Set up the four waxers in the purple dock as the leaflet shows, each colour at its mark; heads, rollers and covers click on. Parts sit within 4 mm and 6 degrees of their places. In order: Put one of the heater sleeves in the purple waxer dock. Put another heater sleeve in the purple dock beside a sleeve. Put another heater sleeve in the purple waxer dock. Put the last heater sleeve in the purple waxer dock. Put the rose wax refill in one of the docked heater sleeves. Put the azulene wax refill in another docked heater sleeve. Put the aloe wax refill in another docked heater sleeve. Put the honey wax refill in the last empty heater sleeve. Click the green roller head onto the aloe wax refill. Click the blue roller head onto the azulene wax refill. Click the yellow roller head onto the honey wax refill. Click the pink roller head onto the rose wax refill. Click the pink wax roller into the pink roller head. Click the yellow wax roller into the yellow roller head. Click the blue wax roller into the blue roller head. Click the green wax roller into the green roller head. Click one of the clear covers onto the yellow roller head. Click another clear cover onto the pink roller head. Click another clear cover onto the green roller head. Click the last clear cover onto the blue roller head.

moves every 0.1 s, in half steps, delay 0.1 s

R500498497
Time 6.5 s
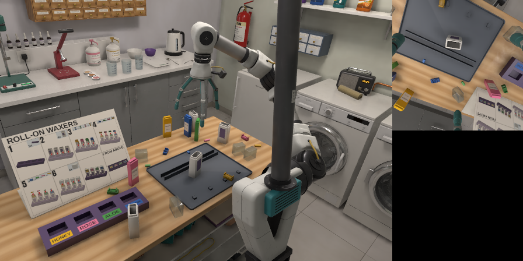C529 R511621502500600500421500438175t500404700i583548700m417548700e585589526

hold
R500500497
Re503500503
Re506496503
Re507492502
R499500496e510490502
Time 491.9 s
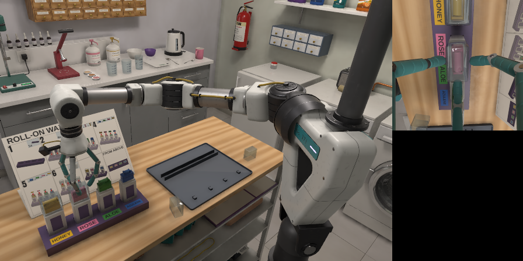C529 R418659427499600500483500598042t500472698i524515699m478513698e489596483

Rt500498501i503501501m496502501
Rt500498501
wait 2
R504478498t500498500i501500500m498501500
R509456502
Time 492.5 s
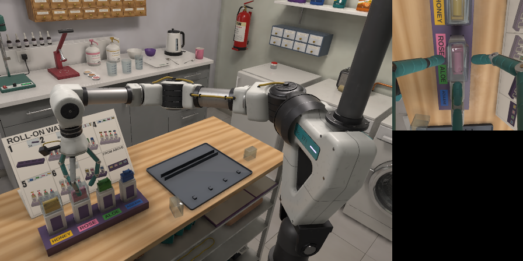C529 R418659427499600500483500598049t500470699i527516700m474515699e489596483

R522440514
R543442530501500499500
R565458550
R581478565
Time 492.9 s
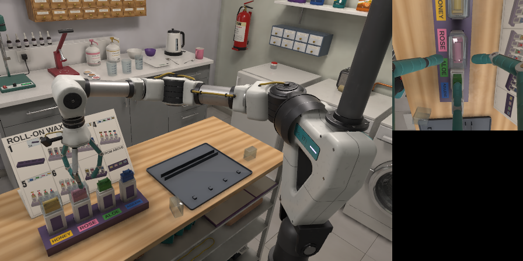C529 R421651430499600500483500598051t500468699i528516700m472516699e490593487

R592490575
R597492577500502497500
R599492576
R600494574
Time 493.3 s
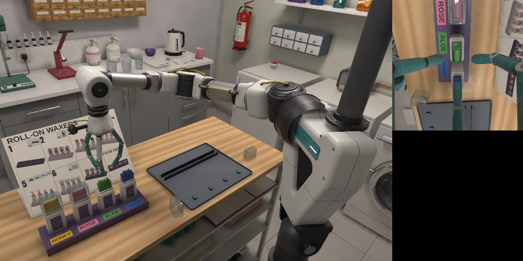C529 R436648443499600500483500599052t500468699i528516700m472516699e501592503

R600496574
R600498574
R598500570
R600502568
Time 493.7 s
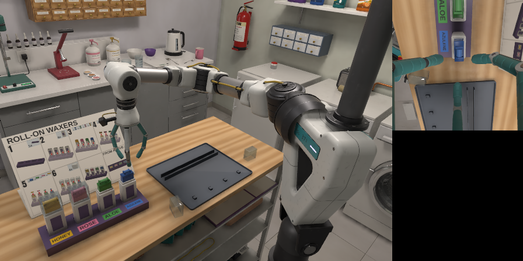C529 R454648457499600500483500599052t500468699i528516700m472516699e517591518

R601504567
R601504567
R603506565500502497500
R603506565
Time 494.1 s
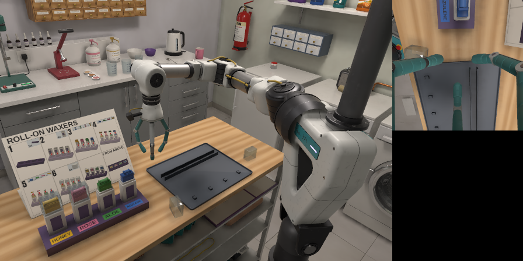C529 R472649470499600500483500599052t500468699i528516700m472516699e537587530

R604508567
R603508568
R603506568e645438515
R601506567
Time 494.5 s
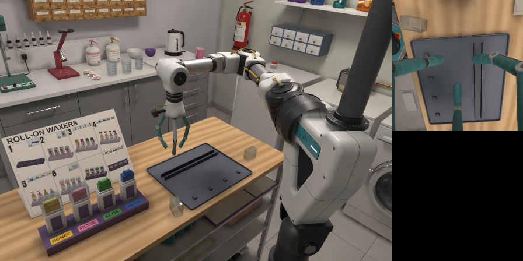C529 R490651482500600500484500599052t500468699i528516700m472516699e561577537

R601506567
R604508567
R604506567500502500500
R604506567
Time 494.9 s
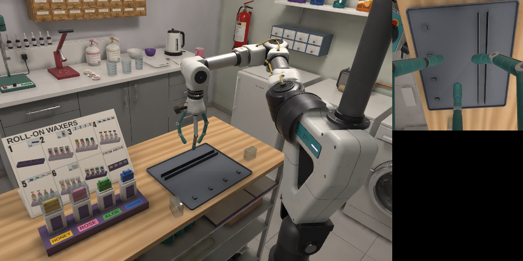C529 R509653495500600500484500599052t500468699i528516700m472516699e586566536

R601508567e633464451
R601508567e625474445
R598508567e617482442
R600508568e609484439
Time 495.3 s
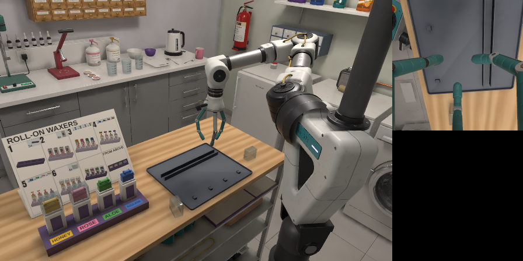C529 R527654507500600500485500599052t500468699i528516700m472516699e611558527

R601510567e600490437
R595512564e586496440
R572510549
R543506530
